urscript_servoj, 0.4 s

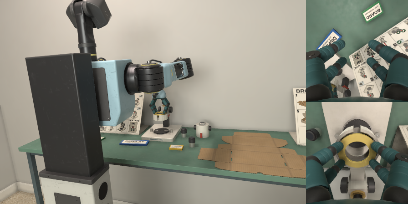R joints 93 19 -102 66 97 -81 -43, 571 -98 937, 0 0 -100, 2 100 0, 46, tips 19 -30 130, 19 32 131, -19 31 131, -19 -31 131. L joints 83 52 -71 111 91 -104 -70, 440 196 1030, 0 0 -100, 63 78 0, 39, tips 19 27 131, 19 -28 131, -19 -28 131, -19 27 131. Torso joints 703. Base. Camera -652 -505 1262, 92 34 -20, 33 -94 -7
servoj([1.6297, 0.3239, -1.7791, 1.1493, 1.6955, -1.4151, -0.7444]) # right
rq_move(150) # right
set_thumb([0.019, -0.030, 0.130]) # right
set_index([0.019, 0.032, 0.131]) # right
set_middle([-0.019, 0.031, 0.131]) # right
set_ring([-0.019, -0.031, 0.131]) # right
servoj([1.4562, 0.9004, -1.2463, 1.9452, 1.5852, -1.8149, -1.2143]) # left
rq_move(167) # left
set_thumb([0.019, 0.027, 0.131]) # left
set_index([0.019, -0.028, 0.131]) # left
set_middle([-0.019, -0.028, 0.131]) # left
set_ring([-0.019, 0.027, 0.131]) # left
set_torso([0.703])
set_base([0.000, 0.000, 0.0000])

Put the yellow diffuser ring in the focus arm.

servoj([1.6271, 0.3242, -1.7794, 1.1497, 1.6933, -1.4109, -0.7439]) # right
rq_move(136) # right
set_thumb([0.019, -0.039, 0.130]) # right
set_index([0.019, 0.040, 0.131]) # right
set_middle([-0.019, 0.039, 0.131]) # right
set_ring([-0.019, -0.039, 0.131]) # right
rq_move(168) # left
set_ring([-0.019, 0.028, 0.131]) # left
set_base([0.000, 0.000, -0.0001])
